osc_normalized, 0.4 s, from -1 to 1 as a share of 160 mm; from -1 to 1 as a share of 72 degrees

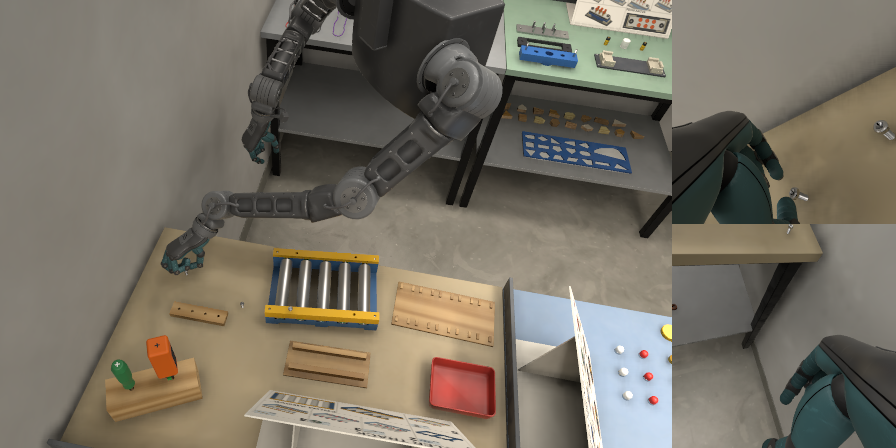R 270 -231 84, -43 0 -90, 90 -1 -43, 23, tips 15 20 124, 15 73 126, 6 43 74, -10 40 66. L 628 10 23, 14 26 -96, -98 15 -11, 11, tips 18 -29 106, 17 -65 108, 7 -44 74, -10 -40 66. Base. Camera 738 851 1211, -36 -52 -78, -86 50 6

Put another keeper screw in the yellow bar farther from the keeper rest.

[0.000, 0.000, 0.000, 0.000, 0.000, 0.000, 0.51, 0.000, 0.000, 0.000, 0.000, 0.000, 0.000, 0.000, 0.000, 0.000, 0.000, 0.000, 0.000, 0.005, -0.003, -0.060, 0.000, 0.000, 0.000, 0.77, 0.000, 0.000, 0.000, 0.000, 0.000, 0.000, 0.000, 0.000, 0.000, 0.000, 0.000, 0.000, 0.000, 0.000, 0.000]
